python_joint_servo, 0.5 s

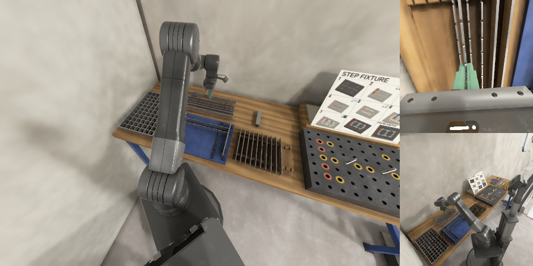R joints 43 55 60 0 65 97, 477 -481 72, 0 0 -100, -64 77 0, 2. Torso joints 480. Base. Head -32 54. Camera -106 -41 659, 50 -30 -81, -52 -85 0
arm.servo_j([0.751, 0.966, 1.040, -0.006, 1.135, 1.694])
arm.gripper.move(0.002)
torso.move(0.480)
base.move(0.000, 0.000, 0.000)
head.move(-0.551, 0.948)

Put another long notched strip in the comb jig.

arm.servo_j([0.728, 0.774, 1.433, 0.004, 0.938, 1.712])
arm.gripper.move(0.000)
